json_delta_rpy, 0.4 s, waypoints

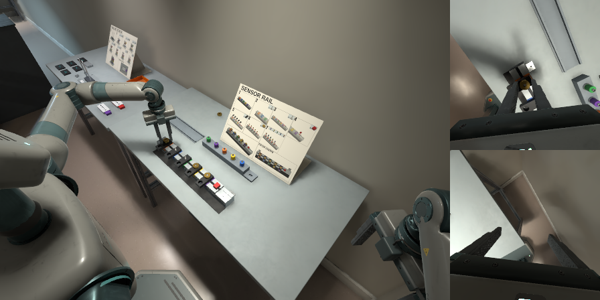R 525 -498 245, 0 0 -100, -65 -76 0, 128. L 527 385 80, 0 0 -100, 93 -36 0, 35. Base. Camera 174 -387 814, 48 51 -71, 71 -70 -1

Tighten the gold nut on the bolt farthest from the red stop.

{"right": {"position": {"x": 0.1, "y": 0.1, "z": -0.2}}, "left": {"position": {"x": 0.9, "y": 0.1, "z": 0.2}, "rotation": {"roll": -0.2, "pitch": 0.2, "yaw": -57.1}, "grip": 0.14}, "base": {"forward": 0.0, "left": -0.1, "turn_left": 0.0}}
